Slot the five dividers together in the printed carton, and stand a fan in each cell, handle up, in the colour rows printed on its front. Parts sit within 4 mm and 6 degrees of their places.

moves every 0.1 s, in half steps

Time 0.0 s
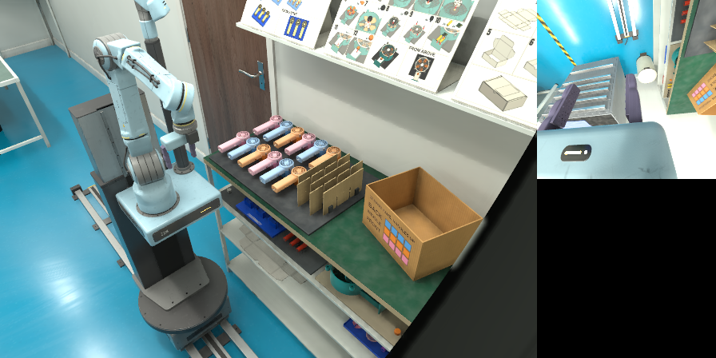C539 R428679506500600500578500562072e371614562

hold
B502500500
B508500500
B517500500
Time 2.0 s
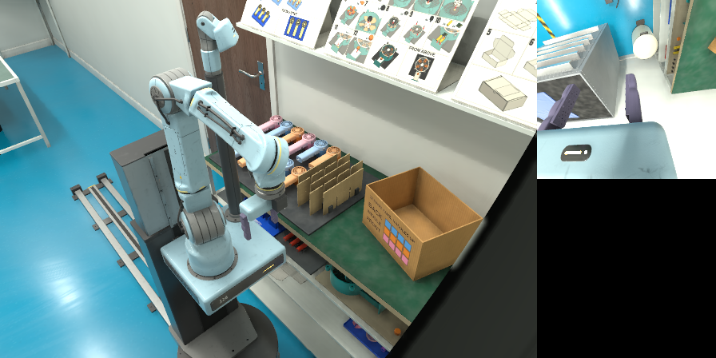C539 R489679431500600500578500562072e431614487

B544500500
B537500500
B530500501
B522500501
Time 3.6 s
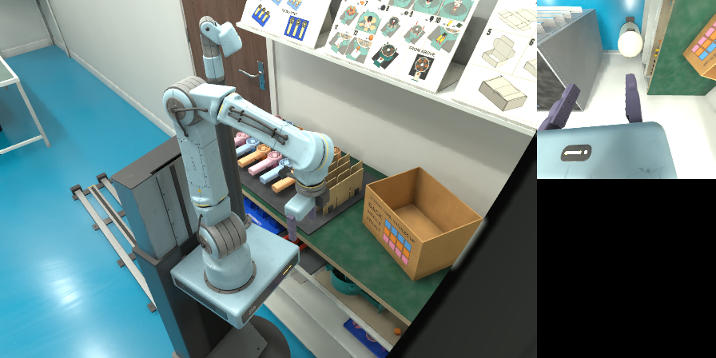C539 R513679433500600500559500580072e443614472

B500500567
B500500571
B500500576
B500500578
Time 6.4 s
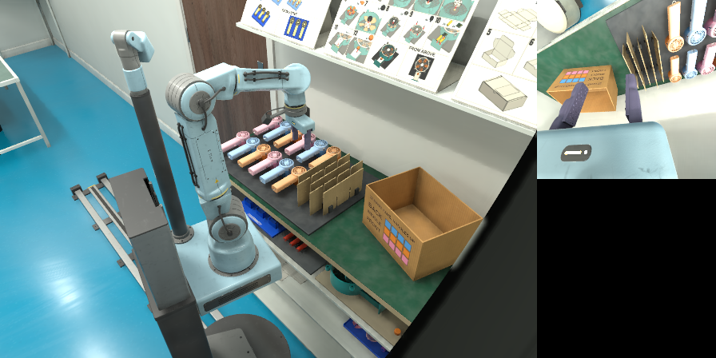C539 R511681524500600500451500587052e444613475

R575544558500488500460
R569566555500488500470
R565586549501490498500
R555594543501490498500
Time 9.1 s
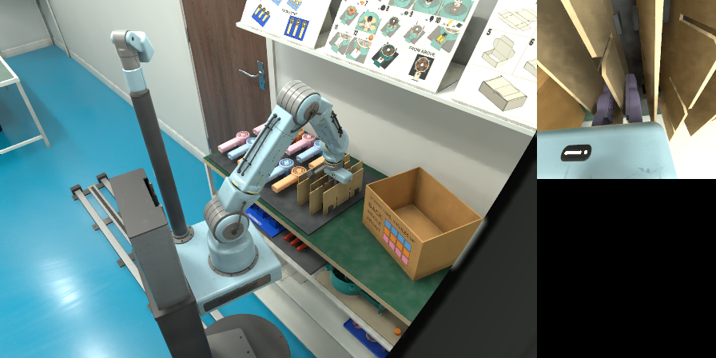C539 R542752546499600500437500578015e511638504

R501514498
hold
hold
hold
R500500500500500500485
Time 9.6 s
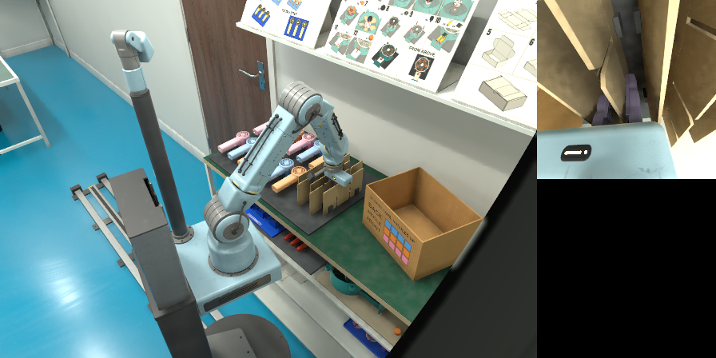C539 R542754545499600500437500578015e512638505

hold
hold
hold
R499500502
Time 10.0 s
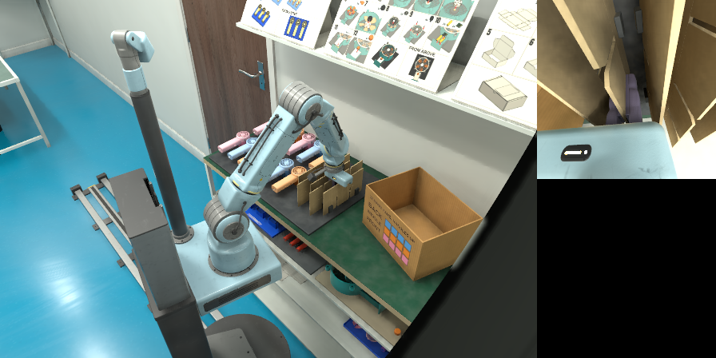C539 R542754545500600500437500578002e512638505

hold
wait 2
R499470502
R497438501e475470469
R498414499e464462462
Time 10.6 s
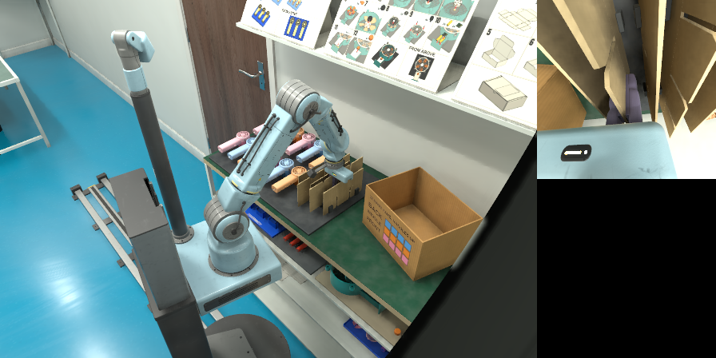C539 R542747545500600499438500578002e509635502

R502404501e457460463
R502392501500500500500e452458465
R503382497
R511384485500494500500
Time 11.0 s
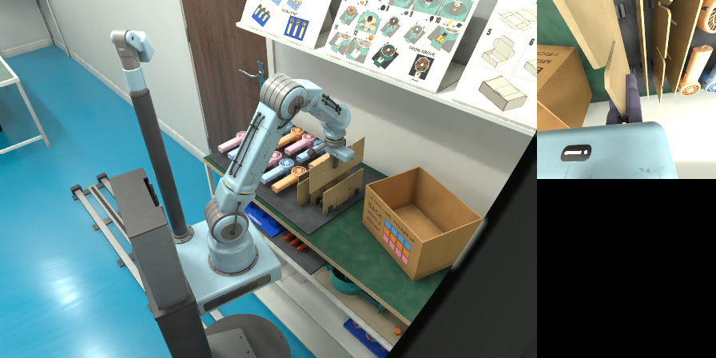C539 R543723545500600500437500578002e498626494

R527400468500484500500
R553440441499470502500
R575480416499458502500
R585500404500454500500
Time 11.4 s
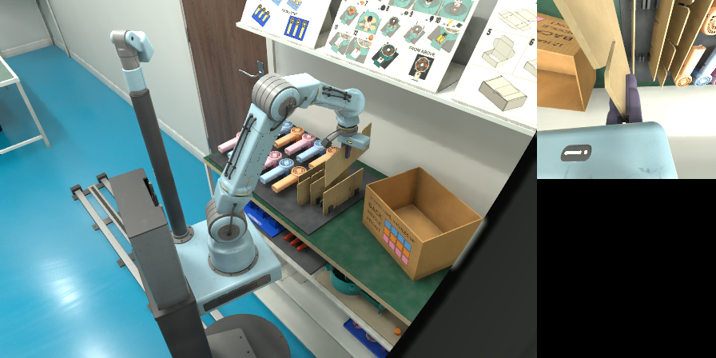C539 R553709533500600500422500563002e496623486

R584502402500454500500
R586500403500452500500
R588500403500452500500
R586502403500452500500
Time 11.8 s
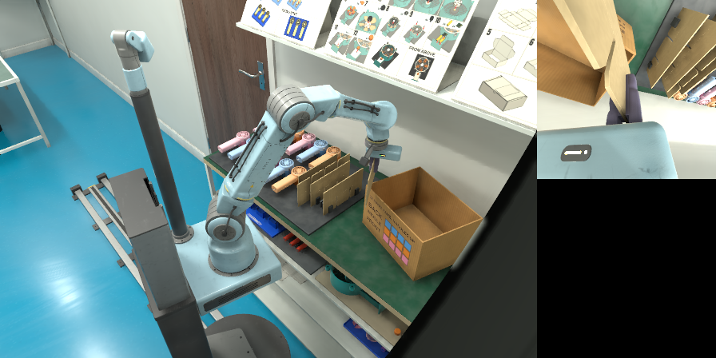C539 R572709511499600500405499531002e505628476

R585502404501452498500
R585502409501452498500
R578500415498456499500e549542454
R564502432498466499500
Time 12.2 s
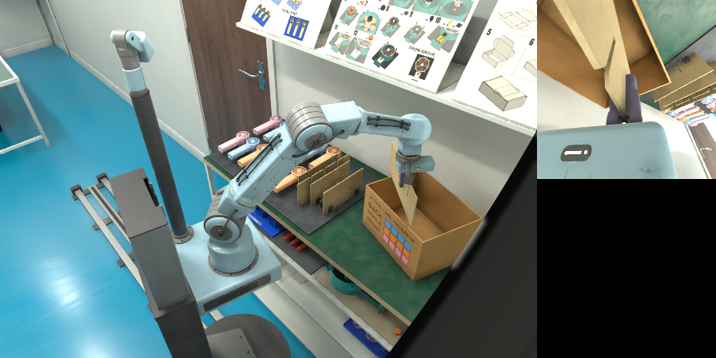C539 R590709491500600500400500496002e516636466

R546502453500476500500
R523500478500486500500
hold
hold
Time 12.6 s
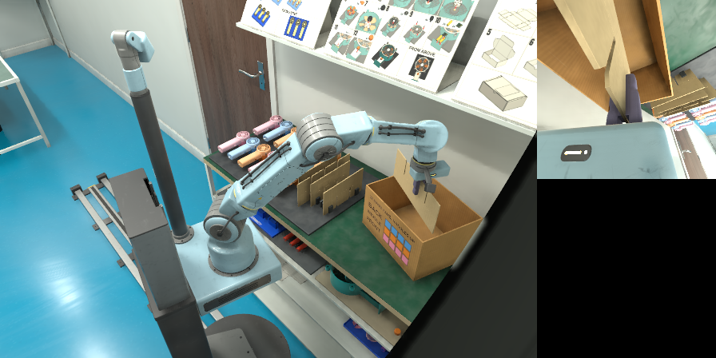C539 R597710484500600500401500484002e520640463

R500500500
R502504501
R504526500500496500500
R507552499501490498500
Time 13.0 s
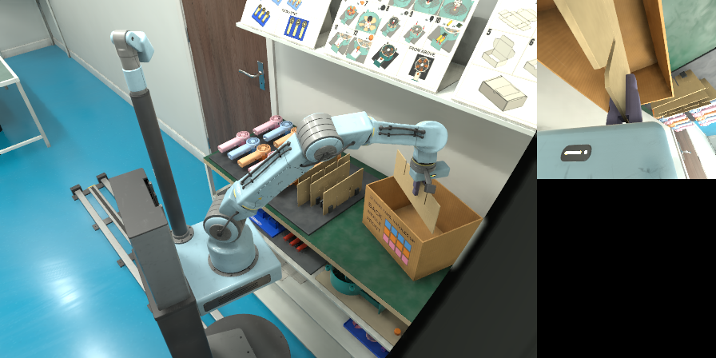C539 R597712484500600499401500483002e521641463

R507566499501480498500
R504566502500472500500
R504568502500474500500
R502568501500482500500
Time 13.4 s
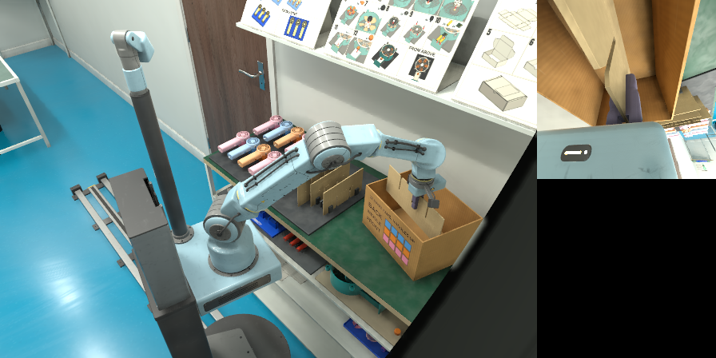C539 R598727484500600500406500466002e526646461

R500572500500490500500
R500572500
R501574498
R501572498
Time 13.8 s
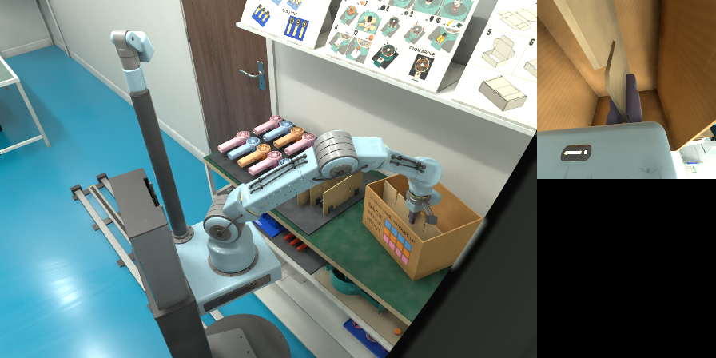C539 R598743484500600500407500462002e531652460

R500560500
R500546500
R499536502
R499524502
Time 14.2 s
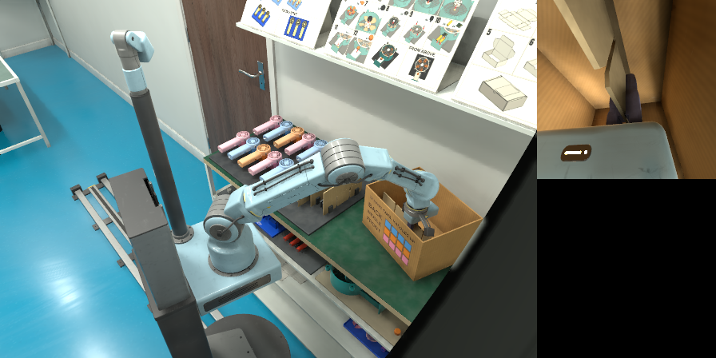C539 R598754484500600500407500462002e535658460

R498512499
hold
R500504500
hold
R500504500500500500514
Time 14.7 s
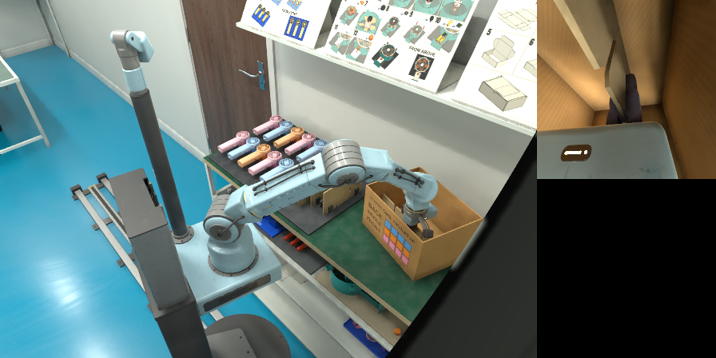C539 R598755485500600500407500462002e536658460

hold
hold
R498504499500500500496
R495504498
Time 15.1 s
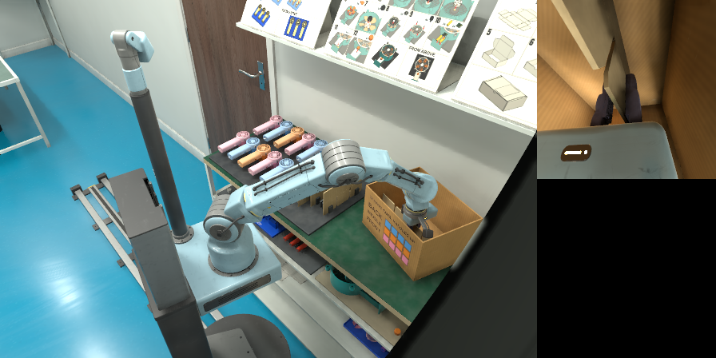C539 R598755484501600500407501462011e536658460

hold
R498502499
hold
hold
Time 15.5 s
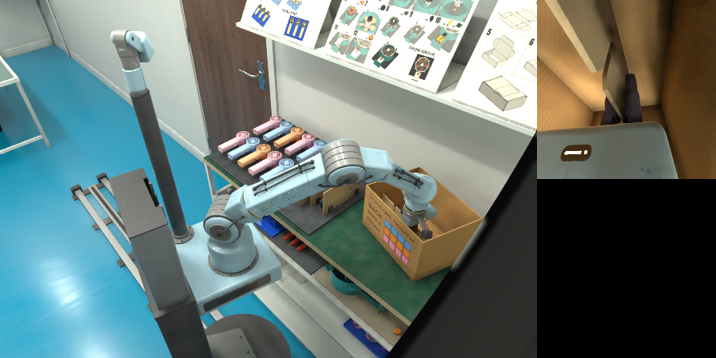C539 R598756484500600500407500462007e535658459

hold
hold
hold
hold
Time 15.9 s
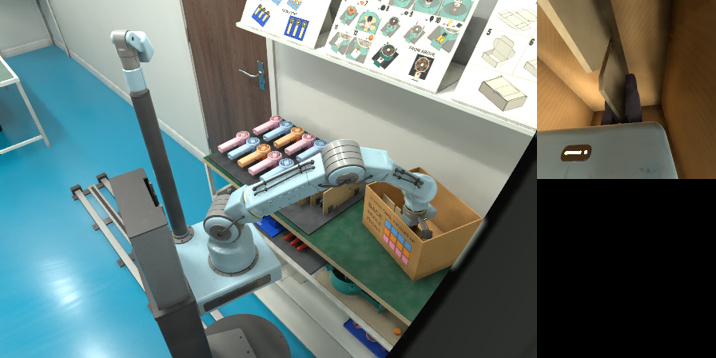C539 R598756484500600500407500462007e535658459

hold
hold
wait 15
R500500500500500500508
hold
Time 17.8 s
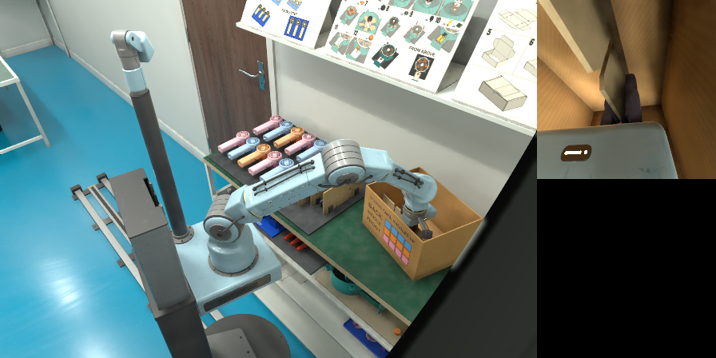C539 R598756484500600500407500462010e535658459

hold
hold
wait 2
R496500498
R495500498
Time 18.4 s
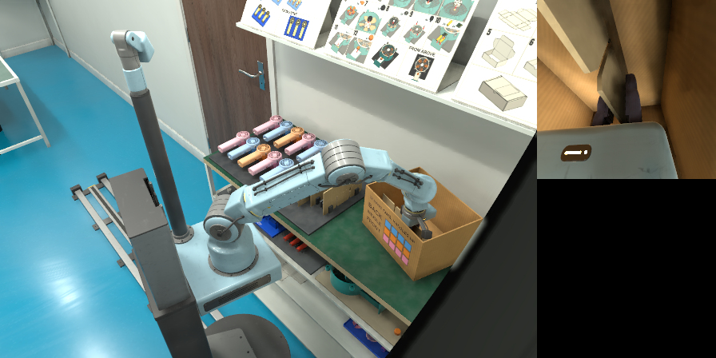C539 R597756484500600500407500462015e535658459

R496500498
R498500499
hold
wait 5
R500470500
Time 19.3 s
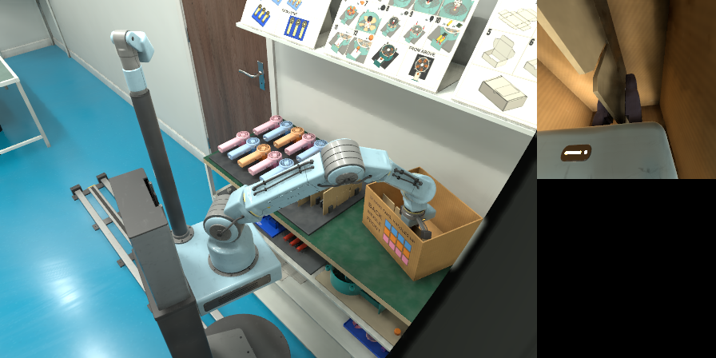C539 R597756484500600500407500462015e535657459

R500438500
R500424500e476468496
R500426500
R500412500
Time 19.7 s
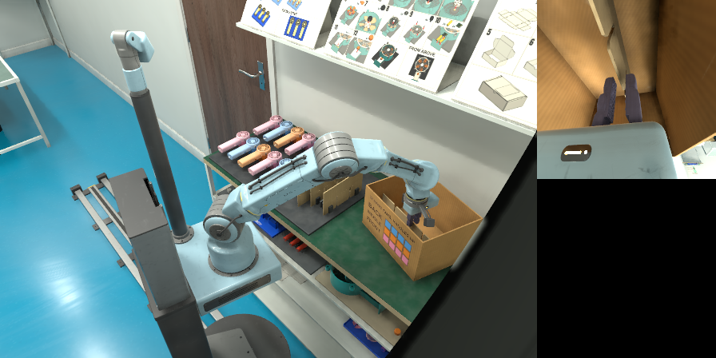C539 R597741484500600500407500462015e530650459

R496396505500502500500
R477404527500514500500
R456426553499526502500
R436454579499536502500
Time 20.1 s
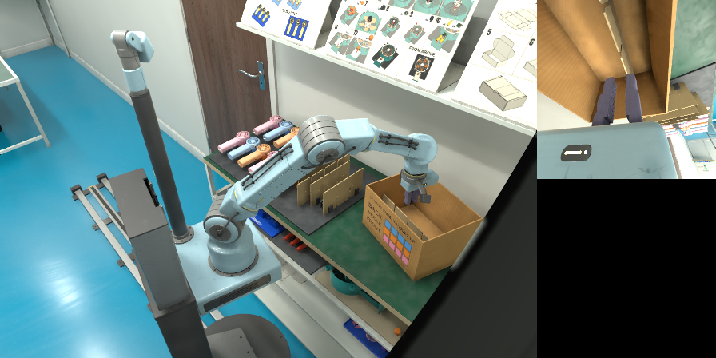C539 R592721490500600500404500472015e520640463

R420482594500544500500
R413498599500548500500
R411504600500550500500
R411508600500548500500
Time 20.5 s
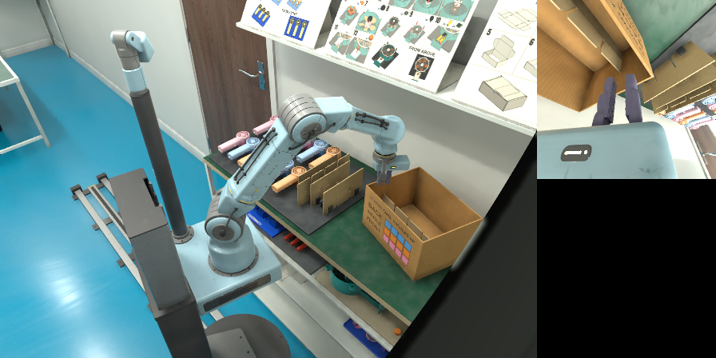C539 R573719511501600499400501507015e510631475

R411512600502548501500
R415520596502548501500e474488548
R420526589500548500500
R421528592500548500500
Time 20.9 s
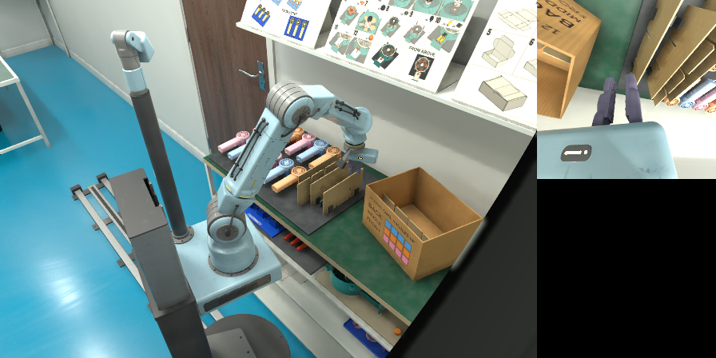C539 R554723532501600500410501543015e503627487

R420532594500546500500
R424536591499544502500
R431536585502542501500
R445528569502534501500
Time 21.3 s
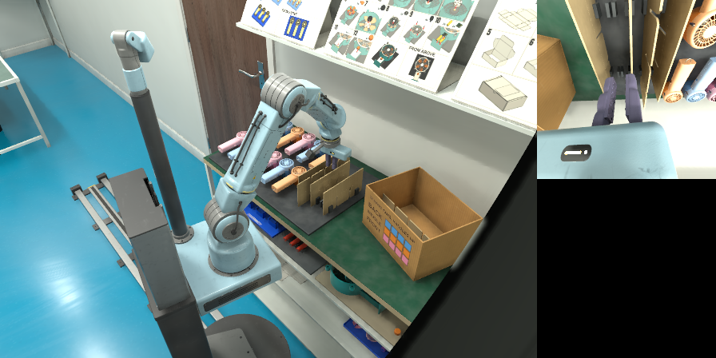C539 R538731552500600500429500570015e500629500

R458522549500524500500
R480512526500512500500
R494504508500504500500
R500500500
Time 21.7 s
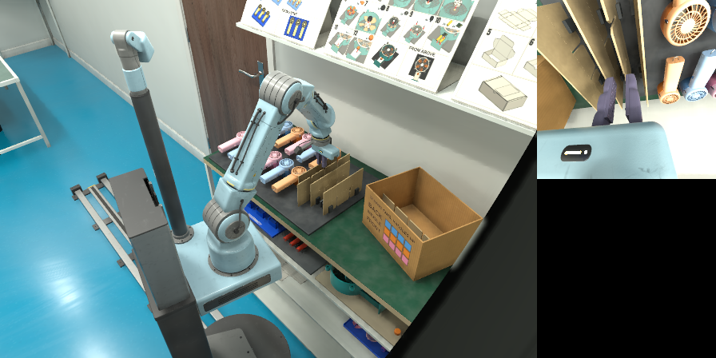C539 R532734559500600500437500578015e499630506

hold
hold
hold
R499522497
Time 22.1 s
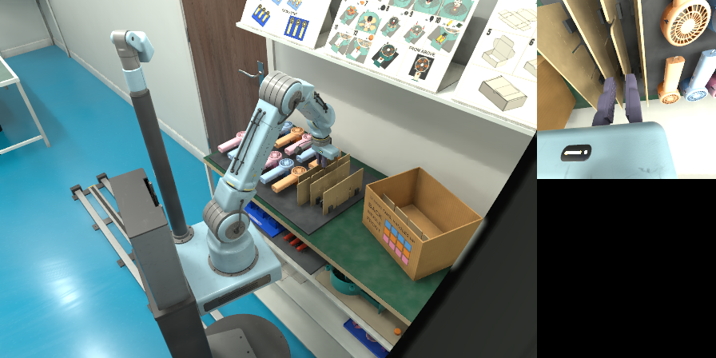C539 R532734559500600500437500578015e499630506

R496544494
R497556497
R498556499
R498552499
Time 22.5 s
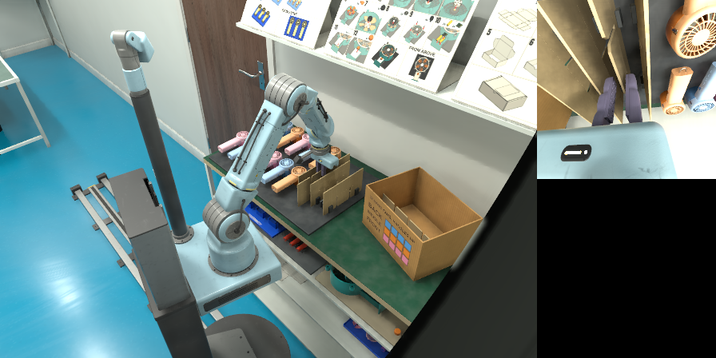C539 R531745558500600500437500578015e503634510

R501544498
R502536496
R502528496
R501514498
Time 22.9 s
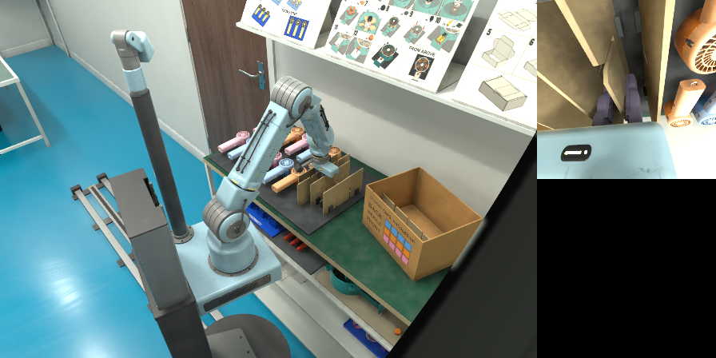C539 R532753558500600500437500578015e506638514

hold
hold
R500500500500500500485
hold
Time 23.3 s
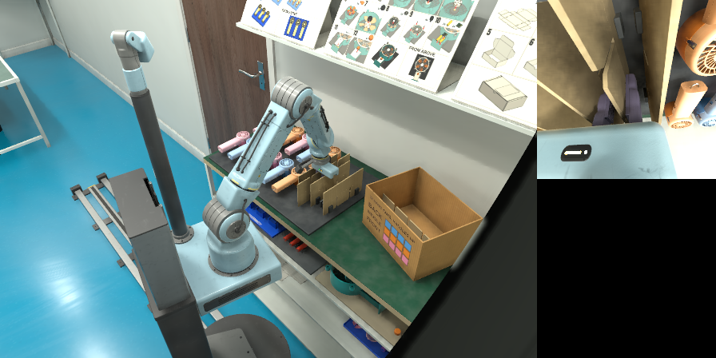C539 R532754558500600500437500578011e507639514

hold
hold
hold
hold
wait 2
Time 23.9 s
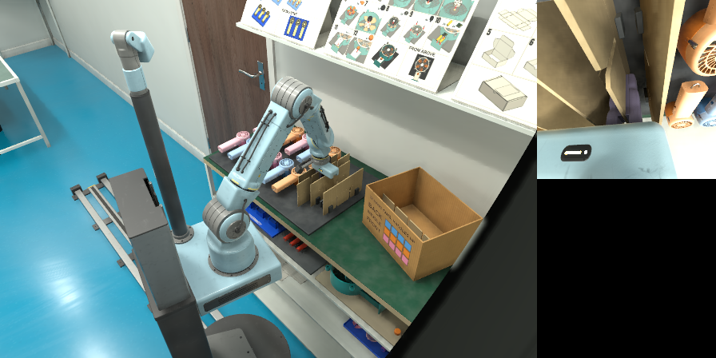C539 R532754558500600500437500578002e506639514

R500470500
R502438501
R500416500
R500406500
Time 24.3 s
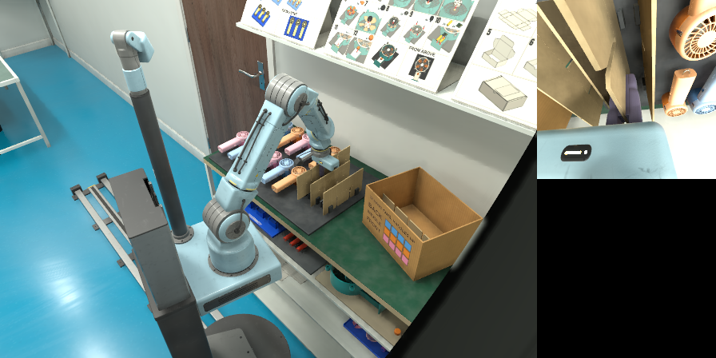C539 R532742558500600500437500578002e502633509

R500390500e460460453
R502382496500502500500
R517382481500512500500
R538398464499524502500
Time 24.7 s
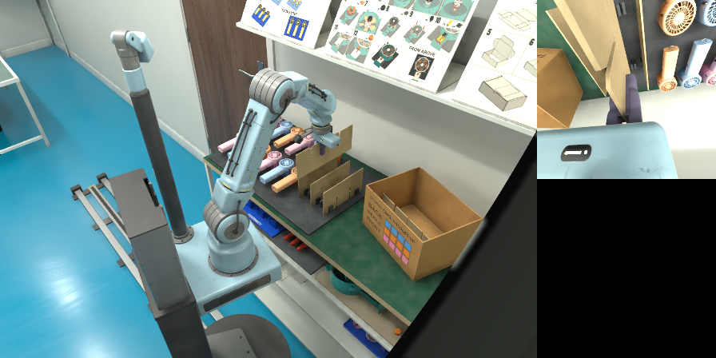C539 R533717556501600500440500580002e492624499

R571436444499542502500
R595478431500558500500
R608500421500566500500
R606502421500564500500
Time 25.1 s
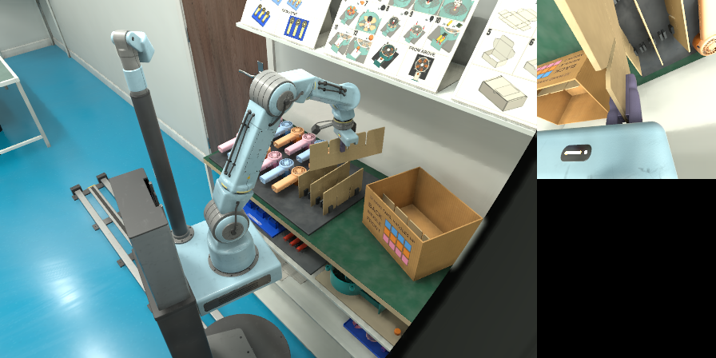C539 R552708542500600500476500597002e494624494

R603500422500564500500
R602500425500562500500
R605500427500562500500
R606500430500562500500
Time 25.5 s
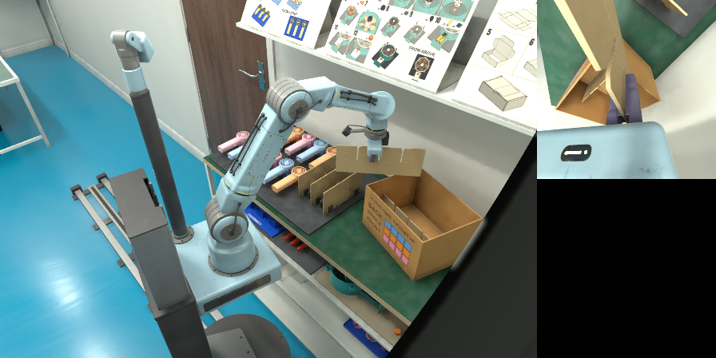C539 R572708527499600500519500598002e506630492

R606502425498562499500
R604502424499560497500
R600502429501556498500
R591502436500552500500
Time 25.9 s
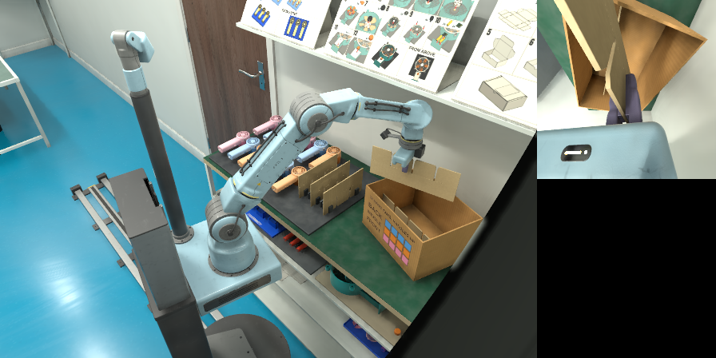C539 R598708509500600500565500576002e520641490

R574502448500544500500
R554502463501530498500
R529502480501516498500
R509502495
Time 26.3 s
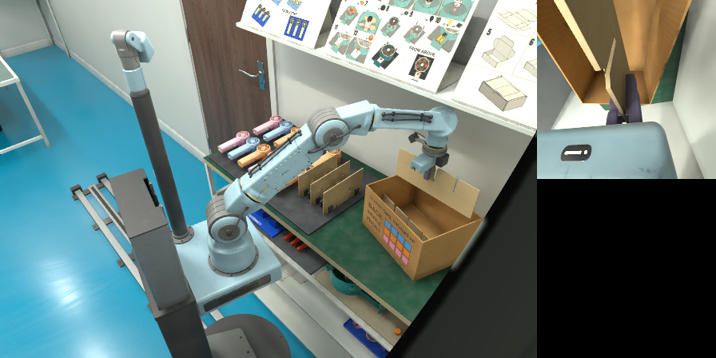C539 R610709500500600501582500558002e529650489

hold
R500500500
R500506500
R501528503497502501500
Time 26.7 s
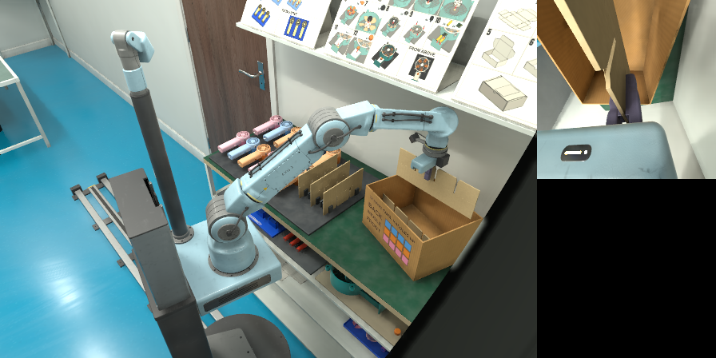C539 R610709500500600501582500557002e530650489

R505552504497506501500e512514499
R506566505500518500500
R504568502501528498500
R501570503501526498500
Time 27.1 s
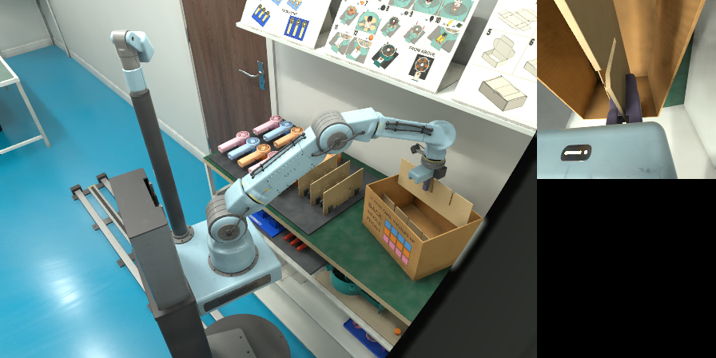C539 R611723501500600500589500546002e532654489

R501570503500520500500
R502572501500512500500
R500572500
R501574498
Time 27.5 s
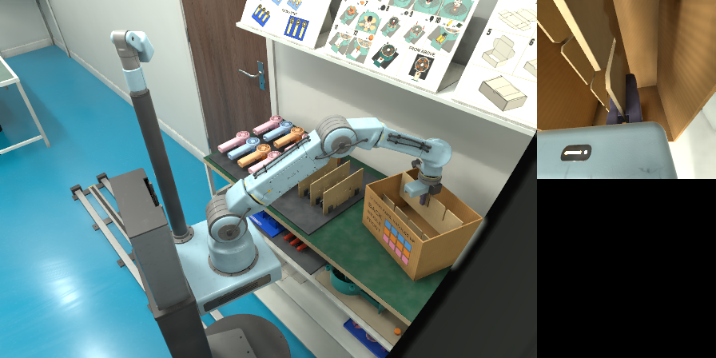C539 R611738501500600500593500537002e535659491

R500574500
R500562500
R498548499
R501534498
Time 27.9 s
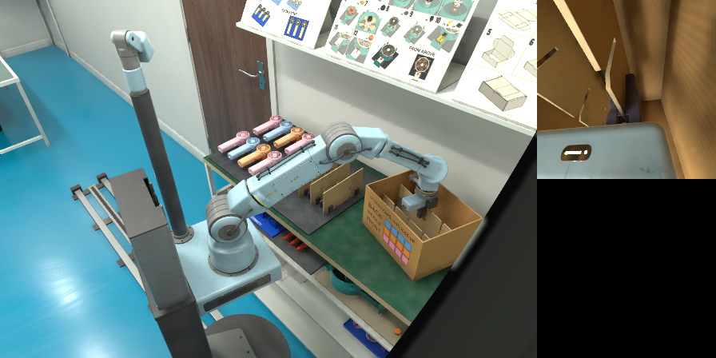C539 R611752501500600500593500538002e539665491

R503526499
R502514501
hold
hold
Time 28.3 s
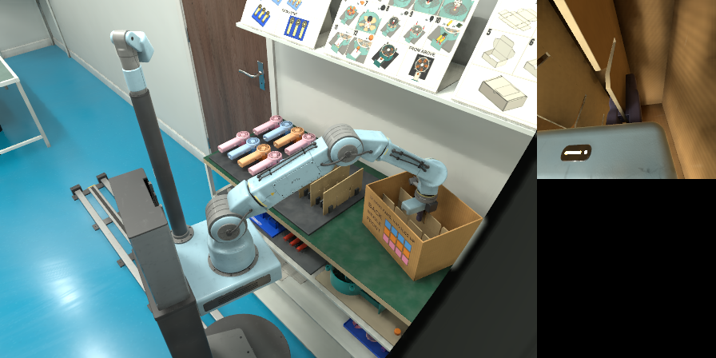C539 R611755501500600500593500538002e540666492

R500508500500500500514
hold
R502508501
R504500502500500500496
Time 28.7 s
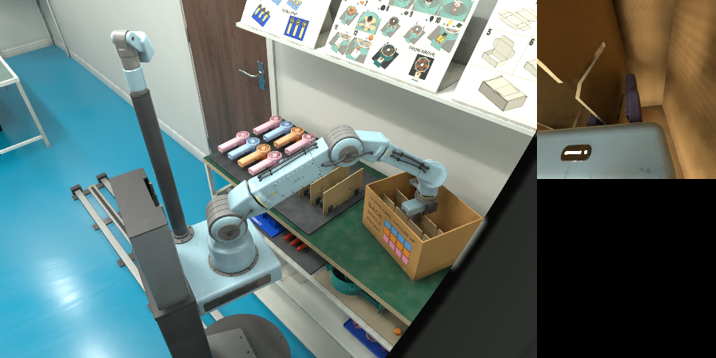C539 R612756501500600500593500538020e540667492

R504498502
hold
hold
R500498500
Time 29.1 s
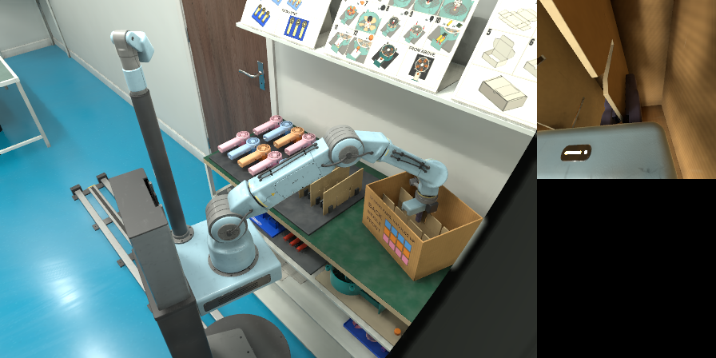C539 R612756501500600500593500538007e540667492

hold
hold
hold
hold
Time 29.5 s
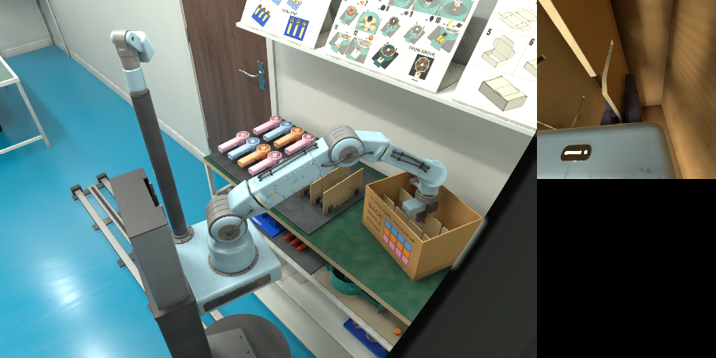C539 R612756501500600500593500538007e540667492

hold
hold
hold
hold
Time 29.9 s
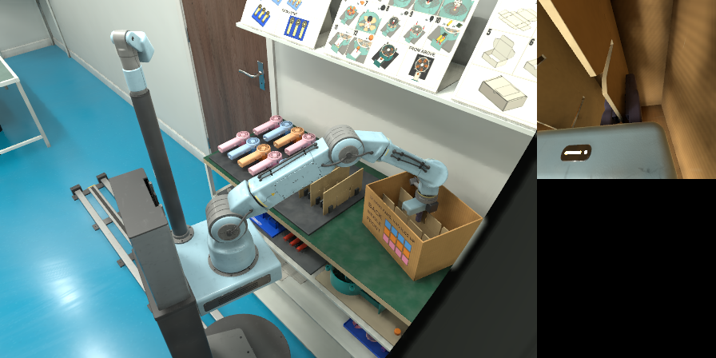C539 R612756501500600500593500538007e540667492

hold
hold
hold
hold
